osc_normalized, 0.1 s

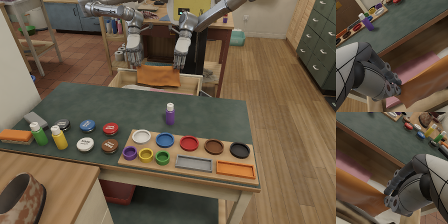R 470 -252 849, 0 9 -100, 100 -3 -1, 0, tips 18 44 132, 25 59 134, 7 60 135, -12 56 132. L 477 -43 849, 0 -9 -100, -100 2 0, 0, tips 17 -40 136, 25 -53 135, 6 -53 137, -11 -51 132. Base. Camera 1506 62 1376, -77 -11 -63, -15 99 0

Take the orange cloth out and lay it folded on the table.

[0.027, -0.011, 0.054, 0.000, 0.000, 0.000, 1.00, 0.000, 0.000, 0.000, 0.000, 0.000, 0.000, 0.000, 0.000, 0.000, 0.000, 0.000, 0.000, 0.024, -0.013, 0.055, 0.000, 0.000, 0.000, 1.00, 0.000, 0.000, 0.000, 0.000, 0.000, 0.000, 0.000, 0.000, 0.000, 0.000, 0.000, 0.000, 0.000, 0.000, 0.000]
